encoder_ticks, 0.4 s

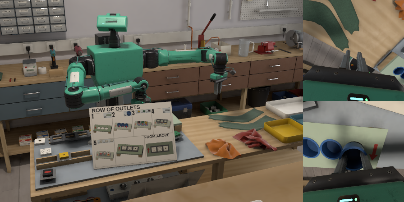R joints 83 18 -86 111 84 -94 81, 466 14 108, 1 -1 -100, 18 -98 1, 37. L joints 92 78 -80 102 -87 101 -138, 517 501 212, 0 -1 -100, 30 -95 1, 20. Torso joints 598. Base. Camera 2071 -631 942, -84 37 -39, 41 91 0
2996,2254,1068,3306,3006,974,2974,37,3096,2931,1141,3212,1060,3202,483,20,598,0,0,2048

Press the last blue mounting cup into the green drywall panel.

2993,2260,1069,3311,3003,979,2973,41,3096,2930,1141,3213,1060,3202,483,20,598,0,0,2048
